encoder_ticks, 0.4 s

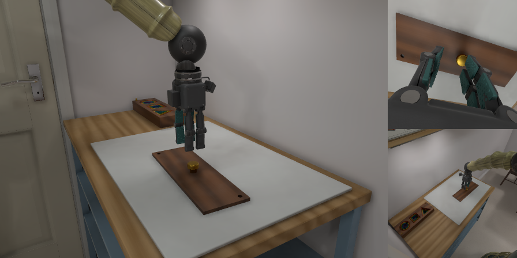R joints 153 9 -46 105 18 -50 -23, 551 -653 94, 1 0 -100, -57 -82 -1, 44. Torso joints 455. Base. Camera -43 -1012 358, 82 48 -32, 50 -87 -2
3787,2153,1521,3247,2257,1475,1790,44,455,0,0,2048

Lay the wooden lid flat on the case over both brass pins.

3785,2176,1508,3254,2249,1498,1772,44,455,0,0,2048
